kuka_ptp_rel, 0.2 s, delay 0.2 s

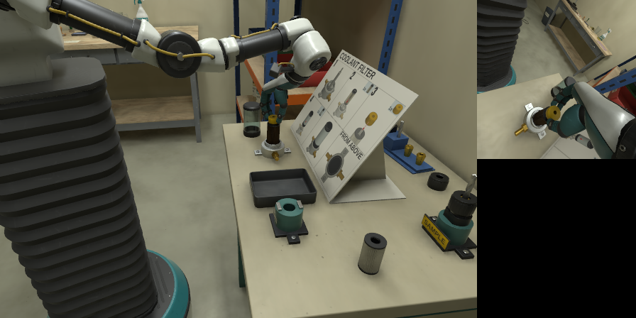R joints 56 9 44 42 -109 -100, 563 -227 120, 1 0 -100, -22 98 0, 24, tips 16 27 124, 24 66 125, 6 66 125, -11 43 56, -22 42 51. Torso joints 461. Base. Camera 110 -951 491, 36 78 -52, 90 -43 -2

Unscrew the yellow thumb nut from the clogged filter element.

PTP_REL {A1 -5.76, A2 1.29, A3 10.84, A4 2.63, A5 2.69, A6 12.29}
GRIP(29.6)
SET_thumb({thumb_x 0.9, thumb_y -7.7, thumb_z 1.0})
SET_index({index_x 0.4, index_y 5.4, index_z 0.9})
SET_middle({middle_x 0.1, middle_y 5.5, middle_z 1.1})
